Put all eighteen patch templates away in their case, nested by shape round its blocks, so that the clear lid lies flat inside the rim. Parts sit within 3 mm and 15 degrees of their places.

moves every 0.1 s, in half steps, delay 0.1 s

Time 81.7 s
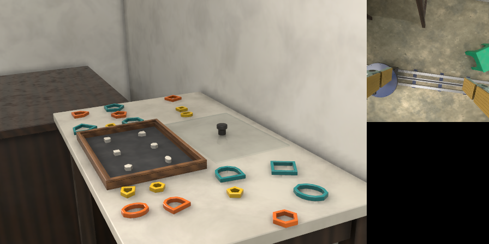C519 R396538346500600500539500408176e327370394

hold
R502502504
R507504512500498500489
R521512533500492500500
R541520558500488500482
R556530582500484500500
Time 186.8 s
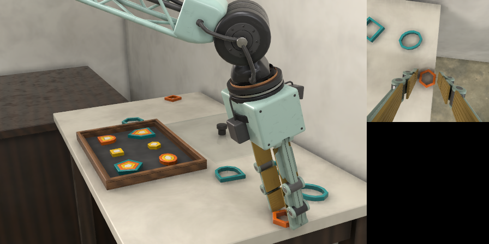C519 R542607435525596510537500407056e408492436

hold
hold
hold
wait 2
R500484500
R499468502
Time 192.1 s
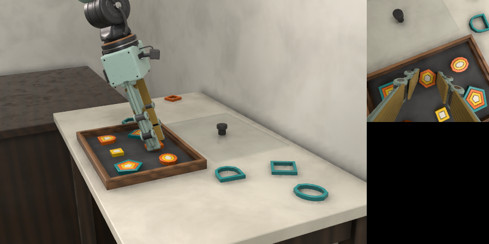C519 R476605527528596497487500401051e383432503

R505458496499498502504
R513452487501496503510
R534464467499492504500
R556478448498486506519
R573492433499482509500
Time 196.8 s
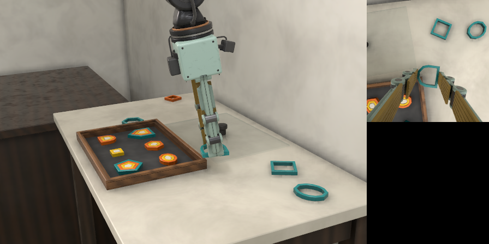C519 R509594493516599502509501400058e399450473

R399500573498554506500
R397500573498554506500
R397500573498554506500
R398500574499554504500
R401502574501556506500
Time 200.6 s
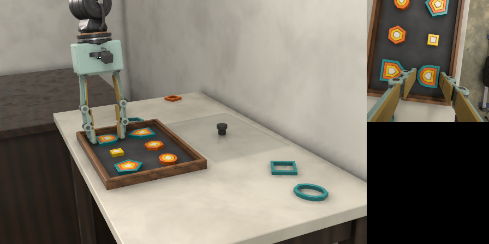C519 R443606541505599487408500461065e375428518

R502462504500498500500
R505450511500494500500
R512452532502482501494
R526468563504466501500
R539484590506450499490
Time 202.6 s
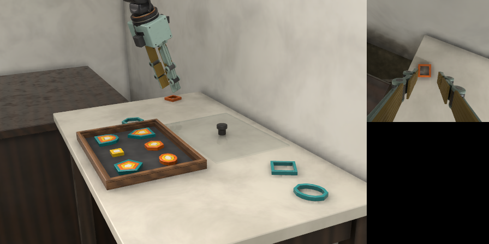C519 R484597637526594524564502423055e373478548

R515512522507490490500
hold
hold
hold
hold
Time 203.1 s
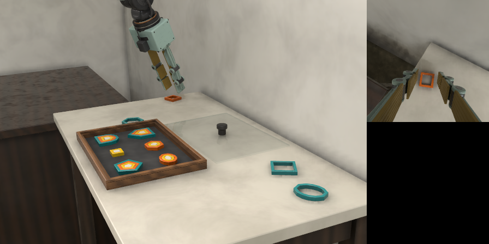C519 R486600642529591528570500428055e373485549

R500508500
R502516501
R502524501
R500526500
R500522500
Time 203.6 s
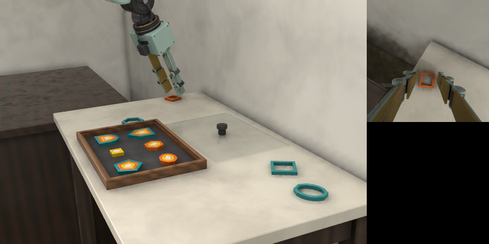C519 R486603642529591528570500428055e374487549

R500518500
R500510500
R500504500
hold
R500500500500500500476
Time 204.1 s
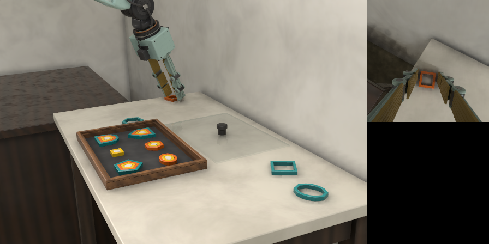C519 R486607642529591529570500428055e374490549

hold
hold
hold
hold
hold
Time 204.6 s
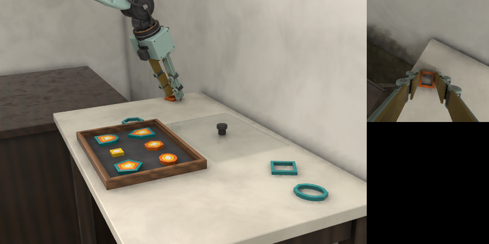C519 R486606642529591529570500428042e374490549

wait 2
R500486500
R499468497
R497448491500498500500
R494444480499494502500
R489454452499486502500
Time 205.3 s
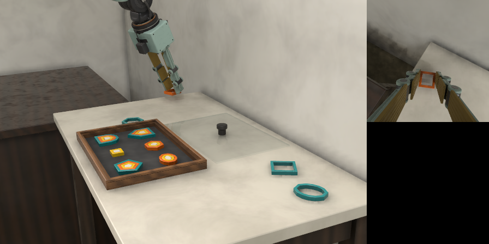C519 R486599641530591530570500429042e373482548

R481472423498478503500
R473486399499472504500
R471496385498468506500
R468500378498466506500
R469502379497464505500
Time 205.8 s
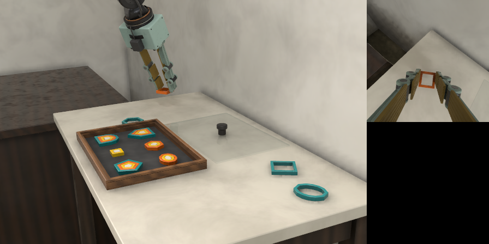C519 R481593619525590535583498444042e376454535

R469500376496464507500
R468500374497464508500
R467502373497462508500
R467502373498462506500
R468502374498462506500
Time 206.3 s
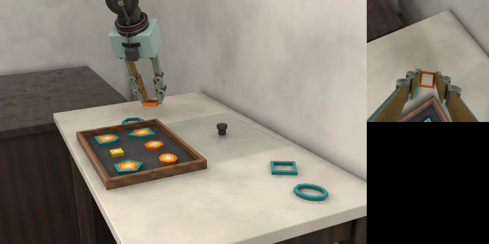C519 R471593582511591540597498477042e381438514

R468500374497464505500
R467500373497464505500
R467502373497462505500
R469502372498462506500
R468504374498462506500
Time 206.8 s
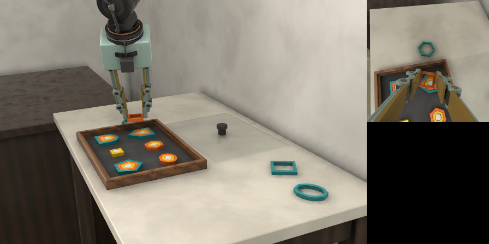C519 R461593548498591541599498510042e386430493

R471510378498464503500
R472518386498466503500
R479524412498474503500
R487528443495484504500
R492526473496492502500
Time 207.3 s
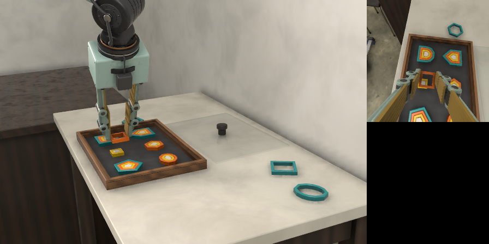C519 R454597519486591540593499537042e390429474

R498520492497496501500
R501510498
hold
hold
R500502500
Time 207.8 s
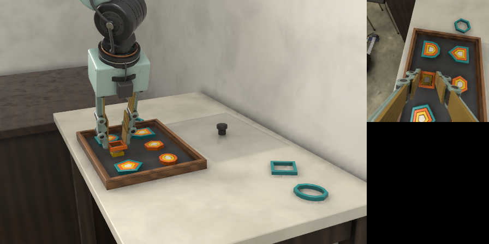C519 R453600517484591538592500539042e392432473

R500506500
R500510500
R500512500
R500512500
R500512500
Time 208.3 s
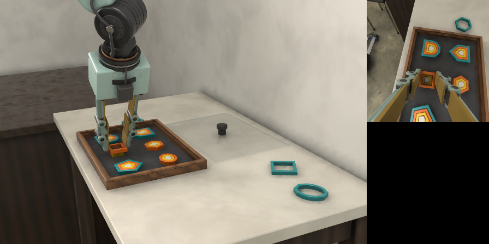C519 R453602517484591538592500539042e392434473

R500512500
R500510500
R500506500
R500504500
hold
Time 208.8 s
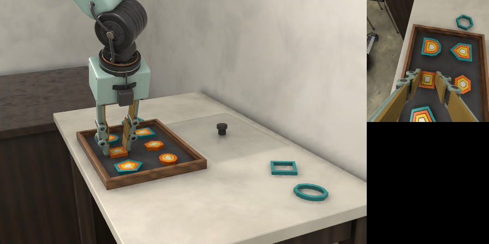C519 R453605517484591538592500539042e393436473

hold
R500500500500500500514
R500500500500500500507
hold
hold
R500498500
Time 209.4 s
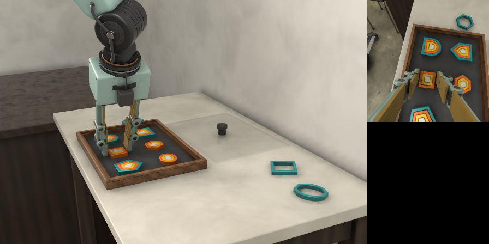C519 R453605517484591538592500539049e393436473

R500486500
R500472500
R507458497497502501500
R518454490496508502511
R544462476493522500500
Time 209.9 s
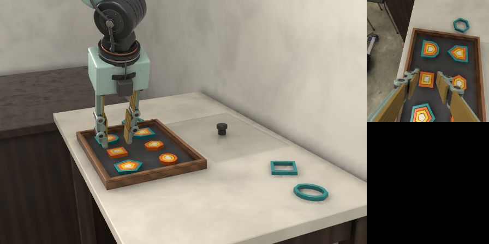C519 R454598517485592537593500538049e391432473

R573476462490534501522
R594492452487546501500
R608500445487552498504
R612500442488556497500
R615500442490558493500
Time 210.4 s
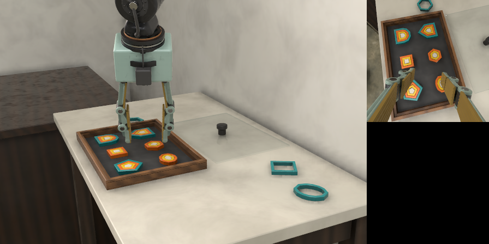C519 R477593505496595531600504500074e393433468

R615504442491558492500
R613500441492558490500
R613502441495558489500
R615502442497558486500
R615502442498558484500
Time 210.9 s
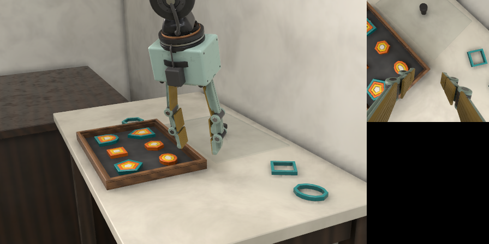C519 R507593488513596523586500449074e398444462

R617500443501558484500
R617504443504558483500
R615506442505558482500
R617512443506558480500
R614518443508556481500
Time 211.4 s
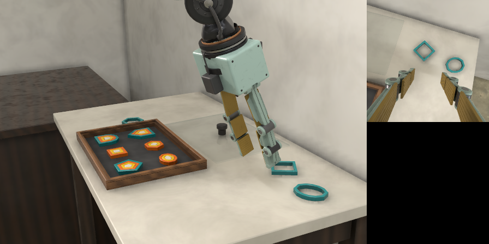C519 R537594471531594513547497412074e404462456

R603524448509550479500
R589524456509540479500
R561520473505526482500
R535518487502514487500
R516508498
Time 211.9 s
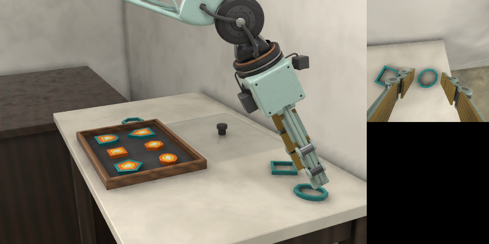C519 R558599460543590507514501401074e408489452

R507502500499502494500
hold
hold
hold
hold
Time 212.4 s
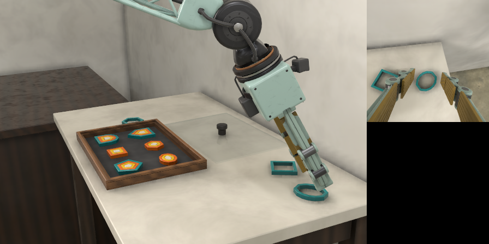C519 R560599460547588505511500401074e408490453

R499508502
R499518502
R500526500
R500526500
R500520500
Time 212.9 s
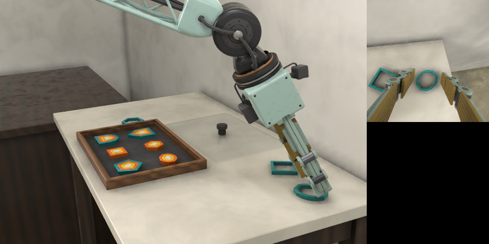C519 R560603460546588505511500401074e408492453

R500518500
R500512500
hold
hold
R502500501500498500500
